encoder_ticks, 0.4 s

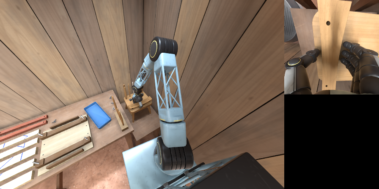R joints 18 47 18 114 -36 22 21, 657 -32 274, 3 0 -100, 99 13 3, 69, tips 0 -49 175, 30 43 178, 0 43 178, -30 43 178. Torso joints 531. Camera 14 174 1162, 63 -25 -73, -37 -93 0
2253,2588,2255,3343,1638,2300,2283,69,0,-49,175,30,43,178,0,43,178,-30,43,178,531

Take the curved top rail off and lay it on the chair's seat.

2260,2574,2263,3350,1644,2307,2278,72,0,-50,176,30,44,178,0,44,178,-30,44,178,531
